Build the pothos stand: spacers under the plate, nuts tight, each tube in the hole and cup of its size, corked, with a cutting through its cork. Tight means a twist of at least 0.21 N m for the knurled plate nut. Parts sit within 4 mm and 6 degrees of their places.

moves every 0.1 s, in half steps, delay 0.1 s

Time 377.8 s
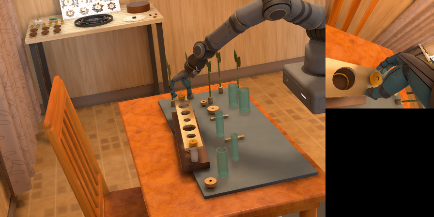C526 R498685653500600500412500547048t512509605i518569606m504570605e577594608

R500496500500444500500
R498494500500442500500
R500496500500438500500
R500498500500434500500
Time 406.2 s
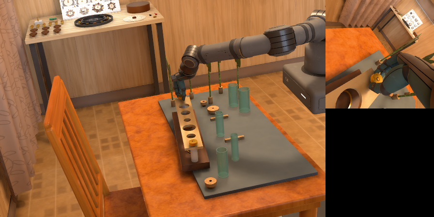C526 R498685653500600500465500594020t512522604i518554605m503555605e578620593

R500500502500552500500e478534523
R500500502500554500500e476526532
R500500502500552500500
R500500502500548500500
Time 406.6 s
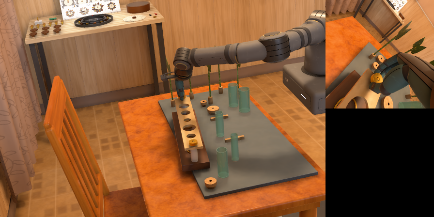C526 R498686653500600501496499600020t512522604i518554605m503555605e575626597

R500500502500542500500
R500500502498532500500
R500500502498522500500
hold
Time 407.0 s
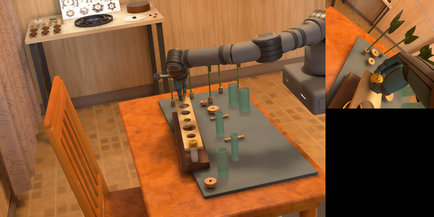C526 R498686653500600501520499598020t512522604i518554605m503555605e570629604

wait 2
R500498500500500500500t501507499i500497499m501497499
Rt500502500i500499500m500499500
Rt500499500i500501500m500501500
Rt500499500i500501500m500501500
Rt500498500i500502500m500502500
Rt500498500i500502500m500502500
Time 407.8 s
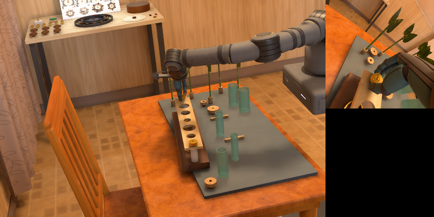C526 R498685653500600500523500597024t512520604i518556606m503557606e570629605

Rt500494500i500507500m500506500
Rt500489500i500512500m500511500
Ri499511500m500510500
Rt501494500
hold
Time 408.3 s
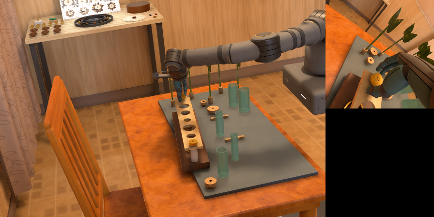C526 R498685653500600500523500597043t512511605i518567606m503567606e570629605

Rm501501499
hold
R500500502500494500500
R501500504500488500500
R500498502500474500500
